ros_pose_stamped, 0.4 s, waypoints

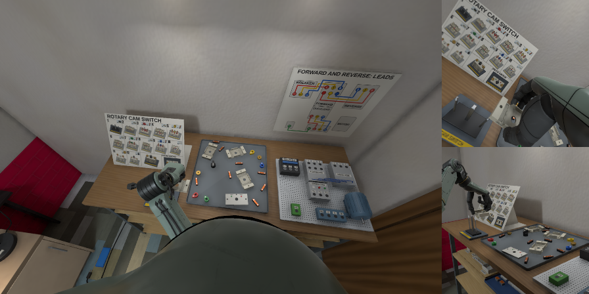R 418 292 150, 0 0 -100, 100 4 0, 51, tips 20 20 149, 31 90 150, 8 90 150, -14 51 67. Base. Camera 103 15 884, 60 13 -79, 21 -98 0
pose: {position: {x: 0.4179, y: 0.2919, z: 0.1501}, orientation: {x: -0.692, y: -0.722, z: -0.002, w: 0.000}}
gripper: {position: 0.0510}
thumb: {thumb_x: 0.0198, thumb_y: 0.0202, thumb_z: 0.1485}
index: {index_x: 0.0310, index_y: 0.0904, index_z: 0.1497}
middle: {middle_x: 0.0084, middle_y: 0.0903, middle_z: 0.1495}
ring: {ring_x: -0.0136, ring_y: 0.0512, ring_z: 0.0674}
base: {forward: 0.0000, left: 0.0000, turn_left: 0.000}

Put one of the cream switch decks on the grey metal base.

pose: {position: {x: 0.3962, y: 0.3887, z: 0.1381}, orientation: {x: -0.678, y: -0.735, z: 0.000, w: 0.003}}
gripper: {position: 0.0362}
thumb: {thumb_x: 0.0208, thumb_y: 0.0362, thumb_z: 0.1465}
index: {index_x: 0.0296, index_y: 0.0829, index_z: 0.1487}
middle: {middle_x: 0.0081, middle_y: 0.0826, middle_z: 0.1477}
ring: {ring_x: -0.0136, ring_y: 0.0522, ring_z: 0.0674}
base: {forward: 0.0003, left: 0.0000, turn_left: 0.000}
